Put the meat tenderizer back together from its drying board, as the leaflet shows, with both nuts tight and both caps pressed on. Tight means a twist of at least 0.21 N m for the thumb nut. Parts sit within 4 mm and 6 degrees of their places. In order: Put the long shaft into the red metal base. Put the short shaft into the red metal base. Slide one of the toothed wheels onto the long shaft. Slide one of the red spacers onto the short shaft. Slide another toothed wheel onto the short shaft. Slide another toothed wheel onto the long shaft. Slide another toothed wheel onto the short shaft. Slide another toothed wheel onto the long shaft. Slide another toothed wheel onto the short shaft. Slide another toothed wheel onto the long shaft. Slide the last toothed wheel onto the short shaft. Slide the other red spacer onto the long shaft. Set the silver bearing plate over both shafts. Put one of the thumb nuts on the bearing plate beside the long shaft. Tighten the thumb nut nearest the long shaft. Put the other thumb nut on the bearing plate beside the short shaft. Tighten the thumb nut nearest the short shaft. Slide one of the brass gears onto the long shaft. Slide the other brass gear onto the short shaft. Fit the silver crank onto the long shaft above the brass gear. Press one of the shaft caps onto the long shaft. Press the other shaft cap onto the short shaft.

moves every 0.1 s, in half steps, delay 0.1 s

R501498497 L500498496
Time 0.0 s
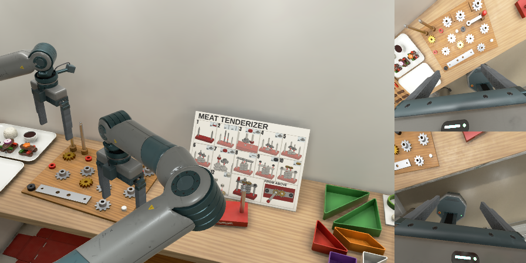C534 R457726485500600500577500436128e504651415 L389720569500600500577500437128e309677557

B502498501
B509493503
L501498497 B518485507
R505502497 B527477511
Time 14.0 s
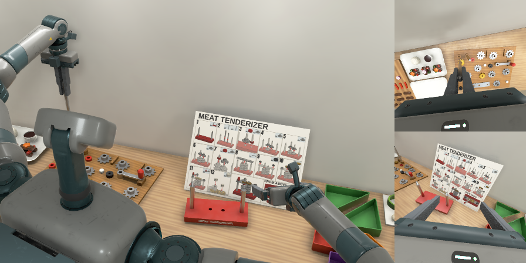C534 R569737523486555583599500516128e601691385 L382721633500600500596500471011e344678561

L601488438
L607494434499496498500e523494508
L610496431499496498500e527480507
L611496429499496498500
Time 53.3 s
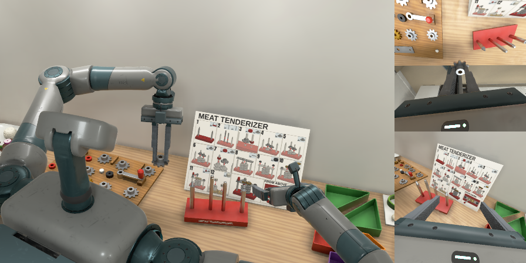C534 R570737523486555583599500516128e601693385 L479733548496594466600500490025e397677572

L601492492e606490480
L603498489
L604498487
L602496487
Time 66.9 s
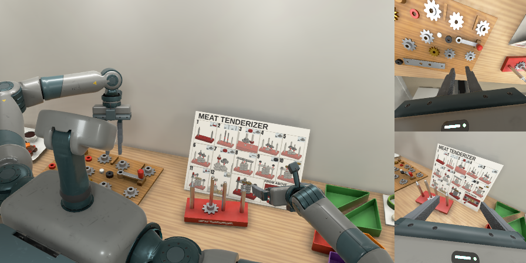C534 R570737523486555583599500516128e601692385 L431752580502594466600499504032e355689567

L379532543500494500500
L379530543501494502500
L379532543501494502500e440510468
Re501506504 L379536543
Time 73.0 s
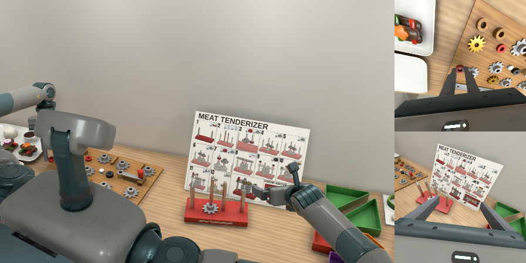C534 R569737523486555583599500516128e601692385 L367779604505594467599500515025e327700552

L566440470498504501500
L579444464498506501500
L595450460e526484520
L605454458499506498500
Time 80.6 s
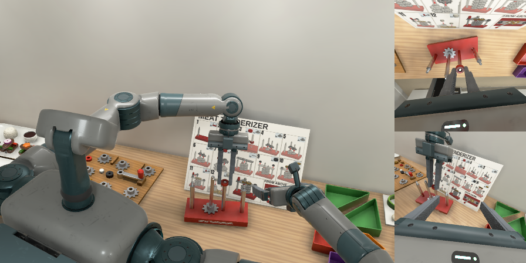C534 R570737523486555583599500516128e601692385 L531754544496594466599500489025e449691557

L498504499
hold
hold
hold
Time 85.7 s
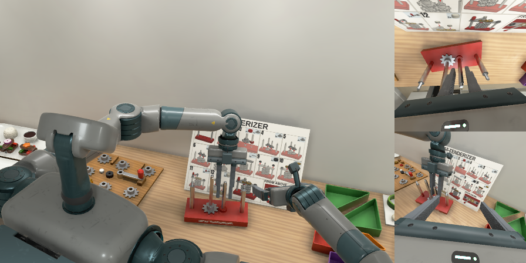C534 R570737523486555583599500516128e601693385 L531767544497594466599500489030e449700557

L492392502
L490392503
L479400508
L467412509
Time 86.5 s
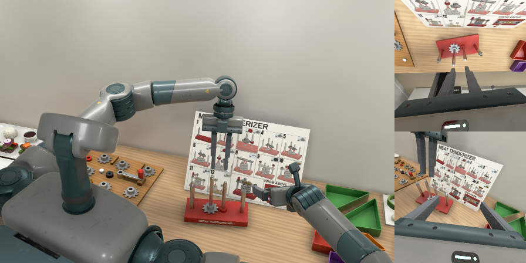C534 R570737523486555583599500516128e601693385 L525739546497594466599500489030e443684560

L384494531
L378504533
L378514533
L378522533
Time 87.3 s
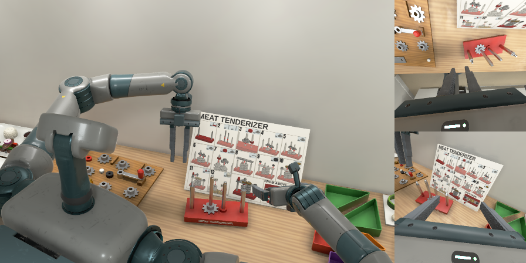C534 R570737523486555583599500516128e601694385 L490741556497594467599499490030e408687572

L390558531
L396560530
L396562528
L396564528
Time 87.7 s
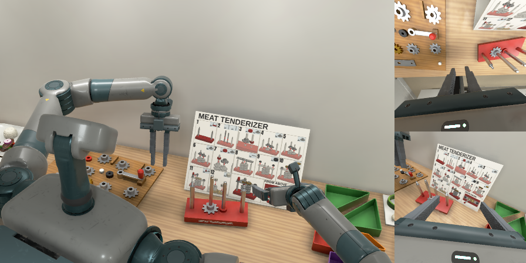C534 R570737523486555583599500516128e601694385 L473750562497594467599499489030e391692573

L400566527e413532492
L407568525
L419568522
L432566518
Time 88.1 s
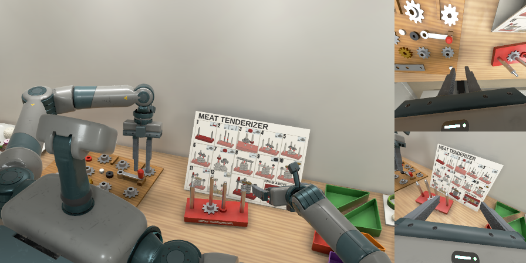C534 R570737523486555583599500516128e601694385 L458760566497594466599500489030e377697573

L450562513
L465558507
L480554501
L489548499
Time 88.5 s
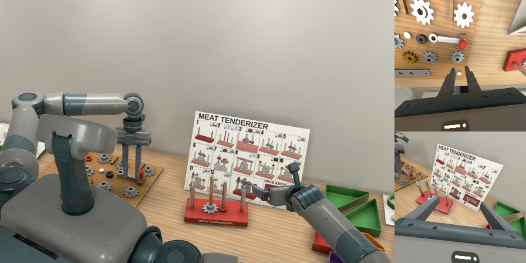C534 R570737523486555583599500516128e601694385 L449771569497594466599500489030e369702571

L495540497
L498532501
L498522499
L498516499
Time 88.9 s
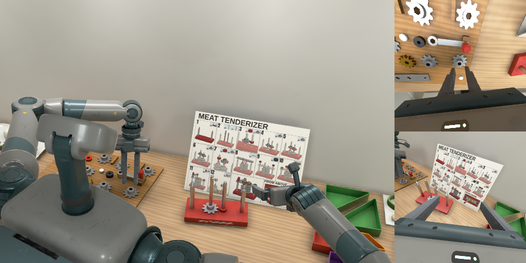C534 R570737523486555583599500516128e601694385 L448778569496594466599500489030e368706571

L498508499
hold
hold
hold
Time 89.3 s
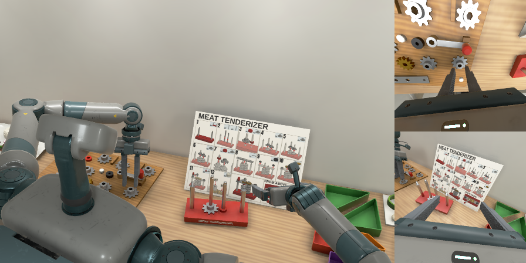C534 R570737523486555583599500516128e601694385 L447780569497594466599500489030e368707571

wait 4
L499500498
hold
hold
L499500498500500500510
L499502498
L498508499
L498516499
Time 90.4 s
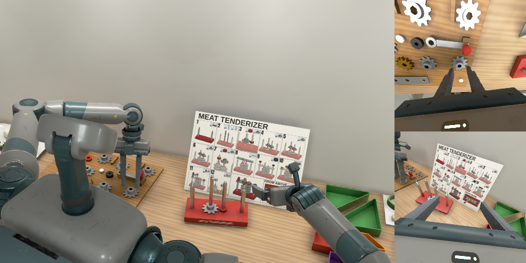C534 R570737523486555583599500516128e601694385 L448780569496594466599500489040e369707571

L496522499
L498528501
L498528501
L500524500
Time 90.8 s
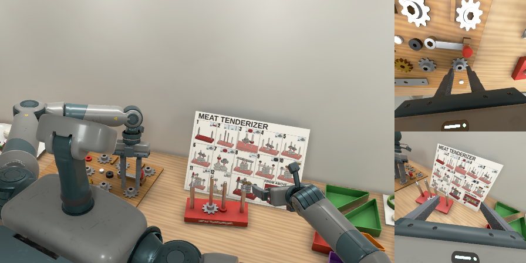C534 R570737523486555583599500516128e601694385 L448783569496594466599500489040e369708571

L499518498
L498512499
L498508499
hold
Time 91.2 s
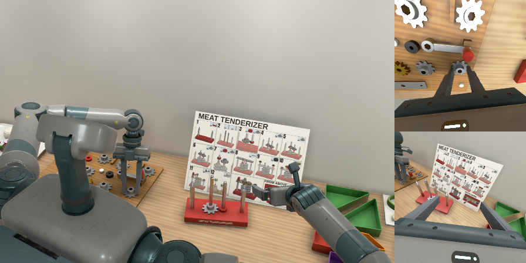C534 R570737523486555583599500516128e601694385 L448787569496594466599500489040e369710570

hold
hold
L499498498500500500460
hold
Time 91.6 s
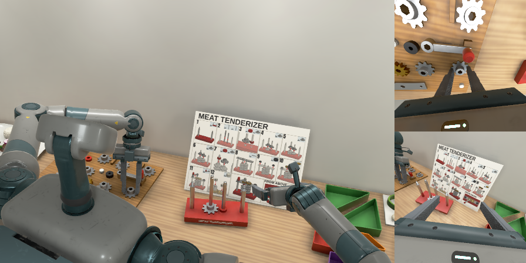C534 R570737523486555583599500516128e601694385 L448788569496594466599500489040e369711570

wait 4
L498498499
L498494499
L498488499
L499478498
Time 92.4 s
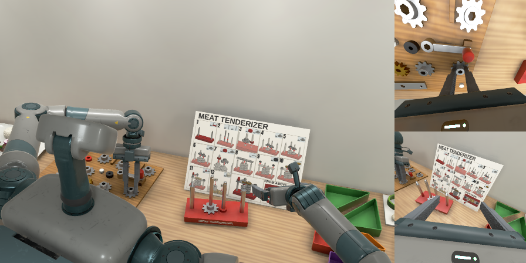C534 R570737523486555583599500516128e601694385 L448787569496594466599500489025e369711570

L500464500
L500452500
L502440499
L505428497
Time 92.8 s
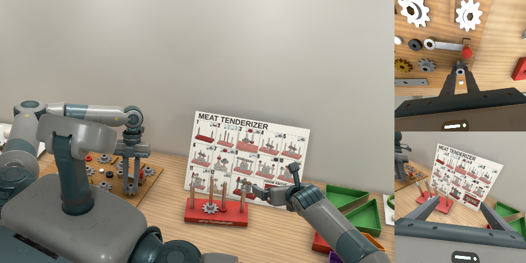C534 R570737523486555583599500516128e601694385 L448782569496594466599500489025e369709571

L511418493
L520414490
L534412487e533456508
Re501500504 L549414483
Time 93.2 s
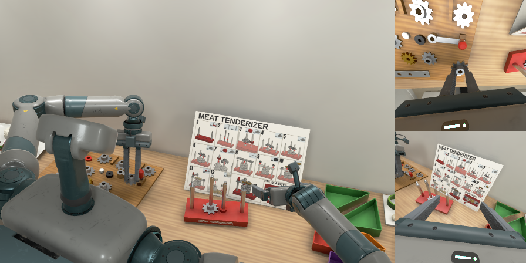C534 R570737523486555583599500516128e601694385 L450770568496594467599500489025e370704571

L567414478500498500500e565454512
L580418474
L589414470
L591418467
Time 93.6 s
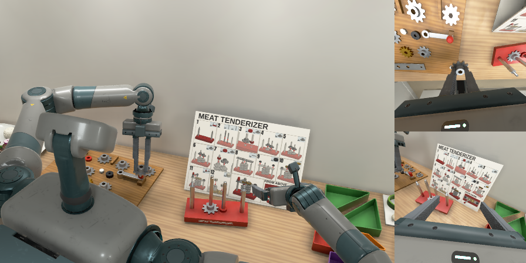C534 R570737523486555583599500516128e601693385 L461757565496594466600500490025e378697573

L593418467
L595418468
L593420467
L593426469e598454488
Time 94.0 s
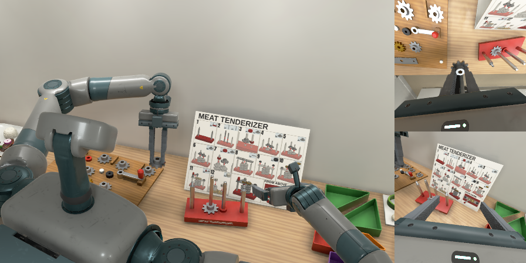C534 R570737523486555583599500516128e601693385 L475744560496594466600500490025e392690573

L592436471
L593448475
L593460475
L592472473
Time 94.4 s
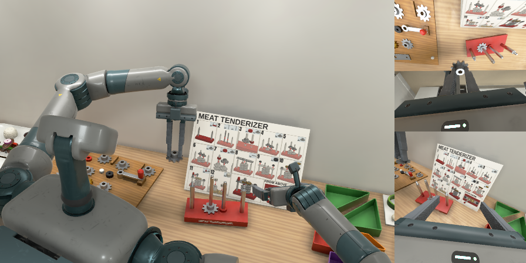C534 R570737523486555583599500516128e601694385 L490734556496594466600500490025e408684571

L596484472
L600492473
L602496471
L599498467
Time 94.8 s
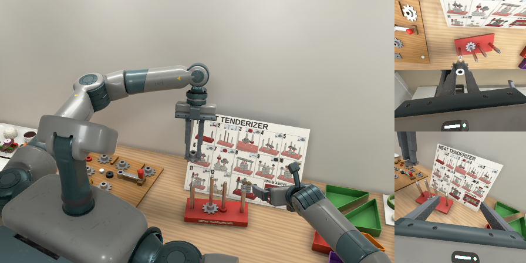C534 R570737523486555583599500516128e601694385 L506732552496594466600501490025e423681568

L595498466
L589500468
L578506475
L567512478
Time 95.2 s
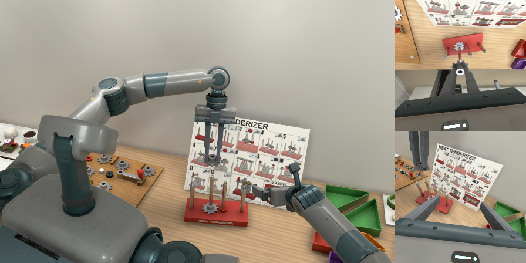C534 R570737523486555583599500516128e601694385 L521732548496594466600501490025e439681561

L551522482e556506469
L536530486
L519540493
L507548496
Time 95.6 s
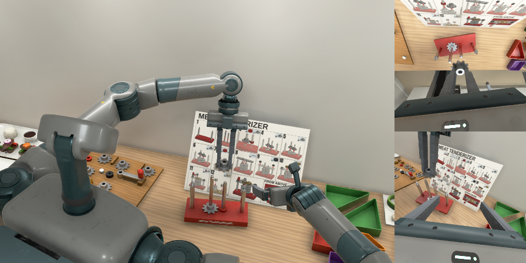C534 R570737523486555583599500516128e601694385 L530736545496594466600500490025e448682556

L500550500
L499546502
L500538500
L499532498
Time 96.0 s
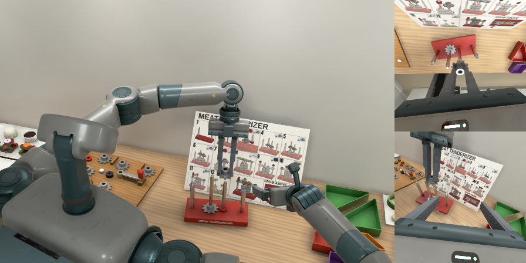C534 R570737523486555583599500516128e601694385 L531743545497594466600500490025e449686556

L498522499
L496514499
L496508501
hold
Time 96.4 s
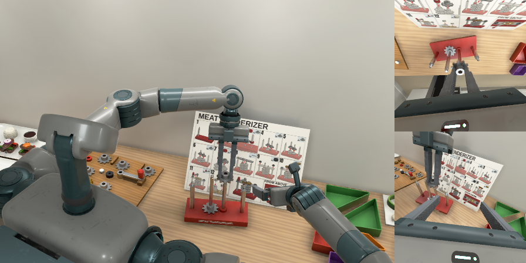C534 R570737523486555583599500516128e601694385 L531747545497594466600500490025e449689557

hold
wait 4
L495496497
hold
hold
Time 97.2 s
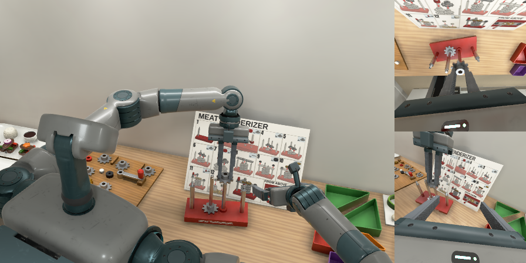C534 R570737523486555583599500516128e601694385 L531748545497594466600500490025e449689557

hold
L496498499
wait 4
L498500499
L498504499
L499508498
L499510496
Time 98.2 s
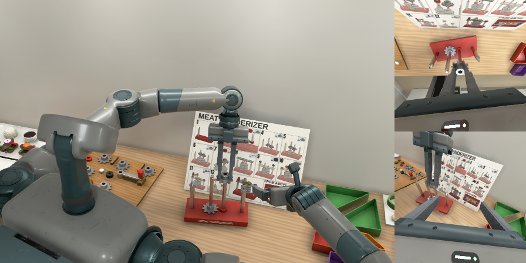C534 R570737523486555583599500516128e601694385 L531748545497594466600500490025e449689557

L499512498
L498512499
L498512499
L496512499
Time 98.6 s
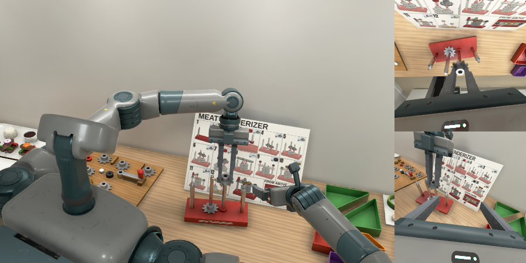C534 R570737523486555583599500516128e601694385 L531750545497594466600500490025e449690557

L496512499
L495512497
L497512497
L497512497
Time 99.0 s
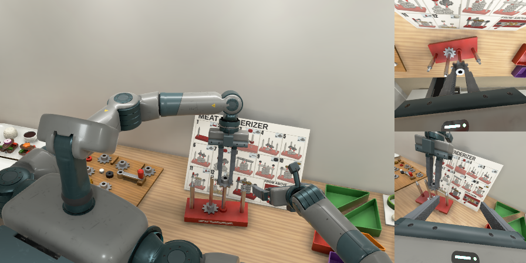C534 R570737523486555583599500516128e601694385 L531752545497594466600500490025e449692557

L498512499
L498510499
L498508499
hold
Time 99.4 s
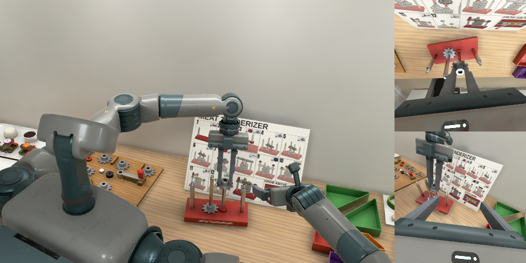C534 R570737523486555583599500516128e601694385 L531755545497594466600500490025e449693557

hold
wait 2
L498500499
L498504499
L498510499
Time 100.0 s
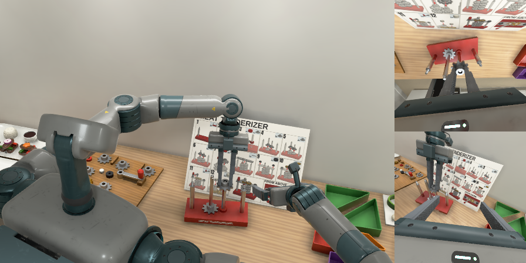C534 R570737523486555583599500516128e601694385 L531755545497594466600500490025e449693557

L498516499
L496524499
L496530499
L496536499
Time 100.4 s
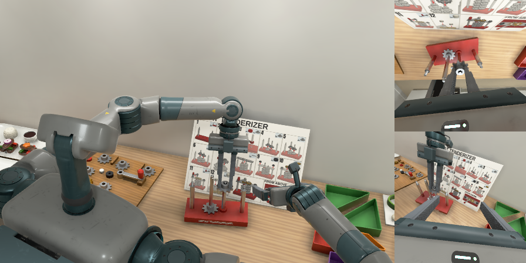C534 R570737523486555583599500516128e601694385 L532758545497594466600500490025e449695557

L498540499
L499544498
L499546498
L498546501
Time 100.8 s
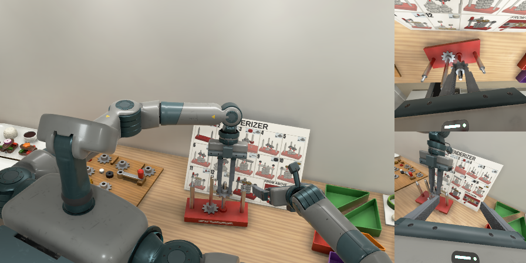C534 R570737523486555583599500516128e601694385 L532764545497594466600500490025e450699557

L496544501
L496542499
L498540499
L498540499
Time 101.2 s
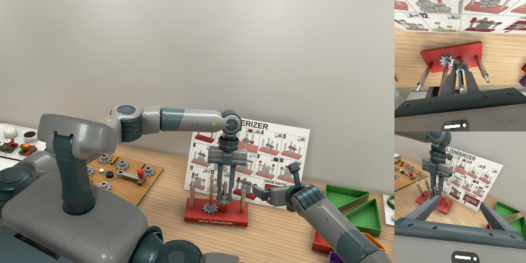C534 R570737523486555583599500516128e601694385 L532771545497594466600500490025e450703556

L498538499
L498532499
L496526501
L496518499
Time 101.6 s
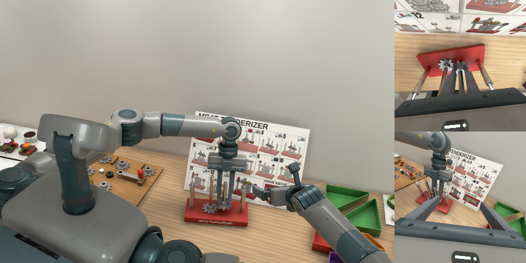C534 R570737523486555583599500516128e601694385 L532778545497594466600500490025e450707556

L496512499
hold
hold
hold
